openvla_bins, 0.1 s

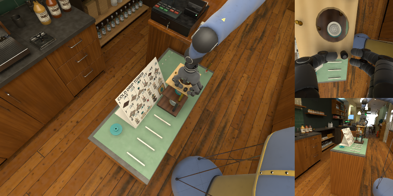R 216 -48 873, 8 50 86, 82 45 -34, 33, tips 0 -28 159, 15 27 160, -15 27 160. Base. Camera 1910, 8 -47 -88

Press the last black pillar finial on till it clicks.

129 122 119 128 128 128 54 128 128 128 128 128 128 128 128 128 128 128 128
